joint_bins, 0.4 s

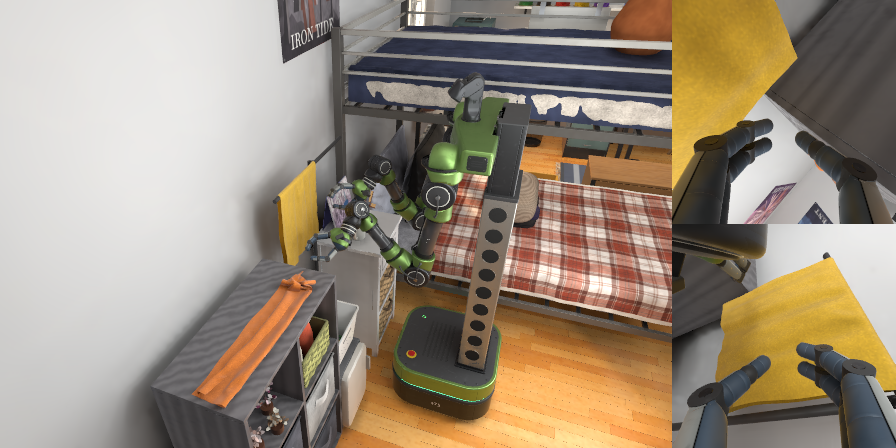R joints -41 23 130 13 -111 14, 499 183 1066, 71 69 -16, 30 -9 95, 28, tips 0 -23 145, 12 22 147, -12 22 147. L joints 5 2 139 -55 -110 -30, 496 419 972, 73 62 -29, -64 47 -60, 24, tips 0 21 146, 12 -20 147, -12 -20 147. Torso joints 468. Camera -140 1653 1985, 33 -77 -54, -93 -38 -3

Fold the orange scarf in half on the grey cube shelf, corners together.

128 128 128 128 128 128 46 128 131 127 128 125 128 128 125 127 130 128 129 135 127 134 84 128 138 128 128 118 128 128 118 128 128
